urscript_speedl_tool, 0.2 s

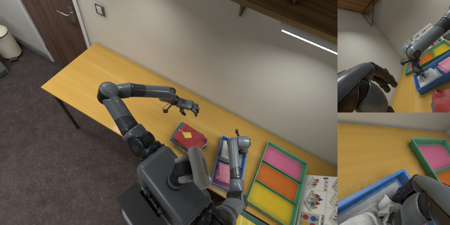R 623 1260 456, -30 95 3, 95 29 6, 3, tips 14 39 123, 24 58 125, 6 59 125, -13 53 121. L 260 1054 611, 46 88 -8, -87 47 15, 59, tips 17 -9 123, 27 -84 125, 6 -85 124, -16 -85 121. Base. Camera 2115, 10 86 50, 99 -11 0

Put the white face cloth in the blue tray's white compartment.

speedl(in_tool([-0.002, 0.012, -0.007, -0.30, 0.03, 0.23]), a=5) # right
rq_move(255) # right
set_thumb([-0.015, -0.107, 0.040]) # right
set_index([0.005, 0.066, 0.022]) # right
set_middle([0.000, 0.037, 0.010]) # right
set_ring([-0.002, 0.034, 0.000]) # right
speedl(in_tool([0.000, 0.000, 0.000, 0.00, 0.00, 0.00]), a=5) # left
rq_move(98) # left
set_thumb([0.000, 0.000, 0.000]) # left
set_index([0.000, 0.000, 0.000]) # left
set_middle([0.000, 0.000, 0.000]) # left
set_ring([0.000, 0.000, 0.000]) # left
set_base([0.000, 0.000, 0.00])
